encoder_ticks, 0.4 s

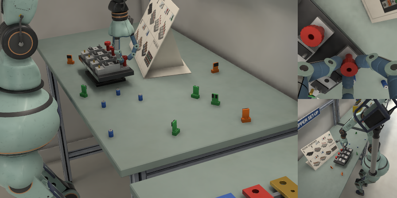R joints -1 7 128 0 39 75, 347 8 107, 0 0 -100, 28 -96 0, 21, tips 0 -17 147, 19 11 145, -14 9 146. Torso joints 285. Base. Camera -180 -1578 724, 33 84 -43, 92 -39 -6
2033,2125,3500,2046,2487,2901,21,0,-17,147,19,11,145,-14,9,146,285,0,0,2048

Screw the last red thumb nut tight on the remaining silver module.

2032,2125,3500,2042,2482,3210,4,0,8,133,-6,-3,129,10,-7,128,285,0,0,2048
